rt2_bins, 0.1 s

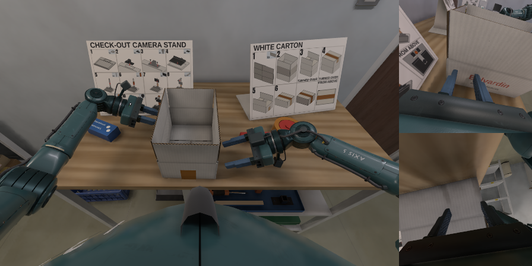R 403 -88 932, 0 91 -42, -100 0 0, 69. L 557 150 938, 3 -91 -42, -100 -3 0, 37. Base. Head 0 48. Camera 108 0 1358, 67 0 -74, 0 -100 0

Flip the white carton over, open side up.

0 123 129 128 128 129 128 178 133 128 127 128 128 131 251 128 128 128 128 128
